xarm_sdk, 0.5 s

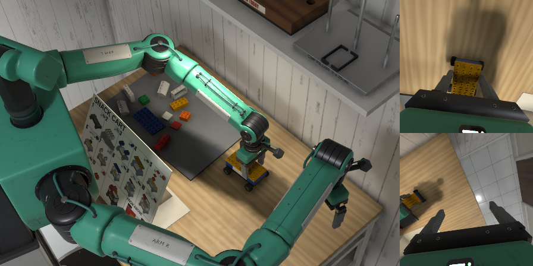R 655 -413 320, 0 0 -100, 0 -100 0, 110. L 641 -68 70, 0 0 -100, -95 -32 0, 64. Base. Camera 116 -1002 1580, 22 59 -78, 90 -42 -6
right.set_servo_cartesian([655.4, -413.0, 320.5, -180.0, 0.1, 0.0])
right.set_gripper_position(850)
left.set_servo_cartesian([641.1, -68.4, 69.5, 179.9, -0.1, -71.3])
left.set_gripper_position(496)
base.move(0.0, 0.0, 0.0)

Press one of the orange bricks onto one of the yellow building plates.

right.set_servo_cartesian([654.9, -413.0, 320.7, -180.0, 0.1, 0.0])
left.set_servo_cartesian([641.4, -68.0, 76.2, 179.8, -0.1, -71.3])
base.move(-0.2, 0.0, 0.0)
